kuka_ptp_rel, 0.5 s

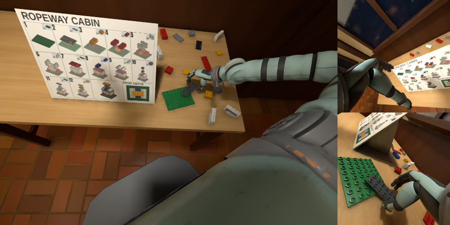R joints 13 92 -42 112 58 -10 37, 415 -380 728, 4 18 -98, 96 28 9, 44, tips 13 11 105, 17 68 106, 3 68 105. L joints 150 49 -94 100 131 -95 109, 468 3 1179, 0 0 -100, -100 0 0, 81, tips 13 10 103, 18 -89 104, 3 -90 105. Torso joints 180. Base. Head -30 55. Camera 158 -38 1274, 32 -29 -91, -49 -87 10

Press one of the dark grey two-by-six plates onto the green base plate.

R: PTP_REL {A1 -0.23, A2 -2.08, A3 0.09, A4 -1.08, A5 -1.04, A6 -0.63, A7 -0.17}
R: GRIP(44.1)
